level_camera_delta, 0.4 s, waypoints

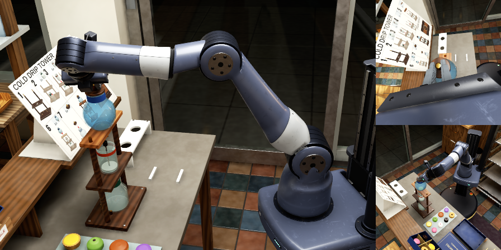R -298 577 1155, -2 71 71, 100 1 3, 15. Base. Camera 1031, -3 53 85, 100 7 0

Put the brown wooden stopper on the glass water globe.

R500502500500500500515 B500500500
